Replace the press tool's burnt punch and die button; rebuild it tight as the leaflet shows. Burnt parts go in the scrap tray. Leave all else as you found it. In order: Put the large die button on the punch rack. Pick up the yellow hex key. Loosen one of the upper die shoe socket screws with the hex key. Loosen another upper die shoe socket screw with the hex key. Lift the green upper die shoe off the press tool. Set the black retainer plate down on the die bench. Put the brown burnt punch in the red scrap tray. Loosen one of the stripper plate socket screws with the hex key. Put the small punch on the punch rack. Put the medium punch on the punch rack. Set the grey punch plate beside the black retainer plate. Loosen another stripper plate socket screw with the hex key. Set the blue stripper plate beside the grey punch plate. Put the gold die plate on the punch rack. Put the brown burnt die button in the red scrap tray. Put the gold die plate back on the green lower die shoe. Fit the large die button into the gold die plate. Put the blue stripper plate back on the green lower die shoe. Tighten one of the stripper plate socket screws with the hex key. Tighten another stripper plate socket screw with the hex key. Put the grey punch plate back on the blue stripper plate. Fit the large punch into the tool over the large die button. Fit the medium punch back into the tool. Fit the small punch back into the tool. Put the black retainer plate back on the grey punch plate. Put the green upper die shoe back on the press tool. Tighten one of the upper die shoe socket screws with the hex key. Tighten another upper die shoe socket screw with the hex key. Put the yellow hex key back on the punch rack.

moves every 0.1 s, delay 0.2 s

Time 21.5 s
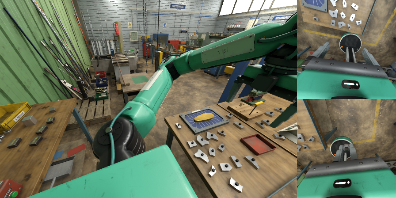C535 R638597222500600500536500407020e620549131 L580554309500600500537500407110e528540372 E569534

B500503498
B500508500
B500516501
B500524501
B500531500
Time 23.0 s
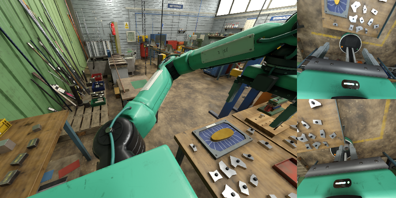C535 R638597222500600500536500407020e620549132 L580554309500600500537500407110e528540373 E569534

B500574500
B499574500
B499573500
B500572501
B500570500
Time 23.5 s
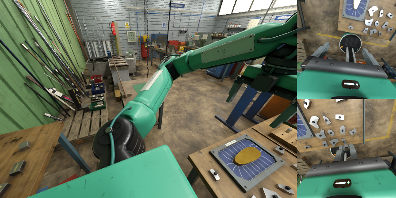C535 R638597222500600500536500407020e620549131 L580554309500600500537500407110e528540372 E569534

B500568500
B500564500
B500561500
B499556500
B499551500
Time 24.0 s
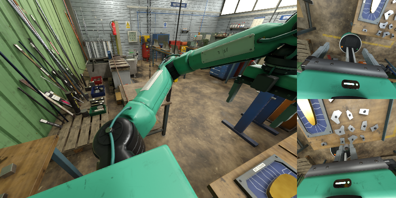C535 R638597222500600500536500407020e620549131 L580554309500600500537500407110e528540372 E569534

B500546500
B500540500
B500533500
B500527500
B500520500
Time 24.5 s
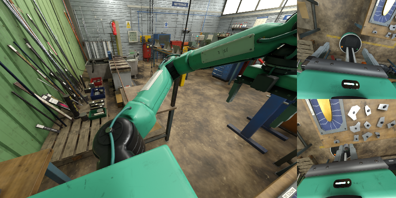C535 R638597222500600500536500407020e620549131 L580554309500600500537500407110e528540372 E569534

B500514500
hold
B500503498
B500505492
B500511485
